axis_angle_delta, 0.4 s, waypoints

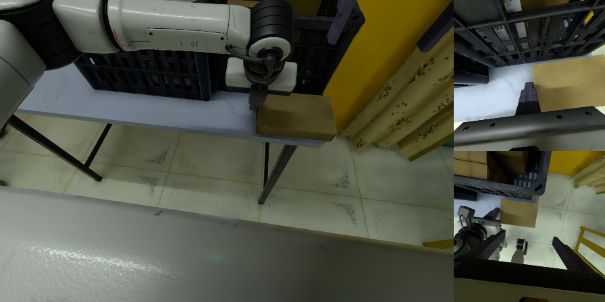R 474 -183 255, 0 0 -100, 0 -100 0, 128. L 514 -9 38, 37 0 -93, 1 -100 0, 0. Camera 136 9 432, 50 7 -86, 14 -99 0

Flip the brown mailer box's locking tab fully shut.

left position: 0.0 2.7 1.1; rotation: -0.64 -0.36 -0.68 0.1; gripper: 0.0
